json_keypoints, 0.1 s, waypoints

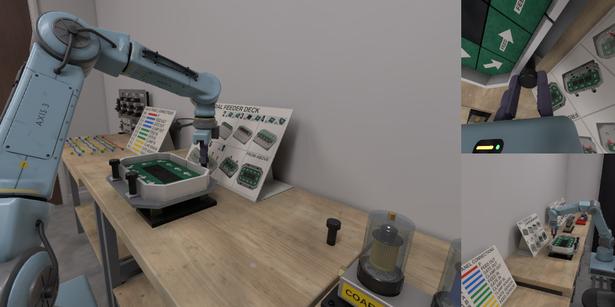R 524 193 120, 0 1 -100, 69 72 1, 26. Base. Camera 124 -380 315, 64 73 -26, 75 -66 2
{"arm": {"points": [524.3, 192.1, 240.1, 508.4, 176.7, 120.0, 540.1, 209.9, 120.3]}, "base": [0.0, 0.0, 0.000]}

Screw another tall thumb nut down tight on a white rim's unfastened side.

{"arm": {"points": [527.7, 182.9, 240.1, 517.0, 183.7, 120.1, 537.2, 181.8, 120.0]}, "base": [0.1, -0.5, 0.000]}
